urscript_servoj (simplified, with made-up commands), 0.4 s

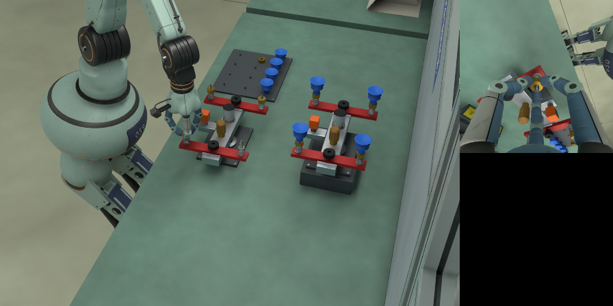R joints 35 3 123 8 47 -159, 289 -208 113, 0 0 -100, -48 87 0, 15, tips 0 -15 146, 13 8 145, -14 8 146. Torso joints 230. Base. Camera 808 -1449 1230, -23 71 -66, 96 30 -1
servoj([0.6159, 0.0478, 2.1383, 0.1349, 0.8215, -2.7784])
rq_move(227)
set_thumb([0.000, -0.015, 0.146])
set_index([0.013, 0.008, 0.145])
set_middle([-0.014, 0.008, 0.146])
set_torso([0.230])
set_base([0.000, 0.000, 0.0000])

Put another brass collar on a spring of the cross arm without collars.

servoj([0.6169, 0.0175, 2.1203, 0.1291, 0.8694, -2.7708])
rq_move(209)
set_thumb([0.000, -0.023, 0.146])
set_index([0.020, 0.012, 0.146])
set_middle([-0.020, 0.012, 0.147])
